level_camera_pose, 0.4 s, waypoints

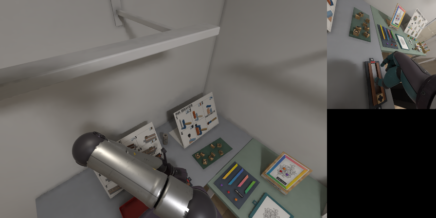R 92 874 339, 0 100 2, 100 0 4, 25, tips 15 19 124, 15 75 125, 7 43 74, -10 40 66, -22 39 59. Base. Camera 978, 0 69 73, 100 0 0
R523719335500600502600500504025t500500500i500500500m500500500r500500500l500500500 B500500500

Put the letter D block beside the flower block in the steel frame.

R538719352499600501576500566025m500500499r500500499l500500499
